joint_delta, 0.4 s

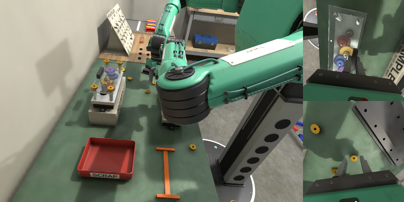R joints 81 45 -115 114 70 -65 -57, 468 -203 40, 0 0 -100, -75 -67 0, 41. L joints 72 20 -97 113 69 -85 6, 422 1 98, 0 0 -100, 100 1 0, 13. Torso joints 708. Base. Camera 519 657 552, -5 -79 -62, -99 -2 10

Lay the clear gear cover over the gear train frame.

R500500500500501500500500 L498500498498498502499512 B500500500
